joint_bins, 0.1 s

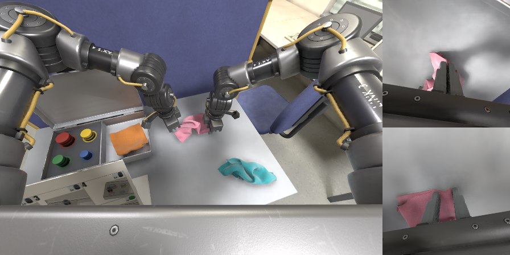R joints 97 10 -125 100 -52 -2 78, 502 -91 14, 7 6 -100, -98 -17 -7, 24. L joints 99 14 -113 112 -61 -4 123, 464 74 76, 7 -12 -99, 89 45 0, 3. Torso joints 715. Base. Head 0 56. Camera 120 0 599, 56 0 -83, 0 -100 0

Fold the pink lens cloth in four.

128 130 128 129 129 126 128 46 128 128 128 128 128 128 128 2 128 128 128 128 128 128
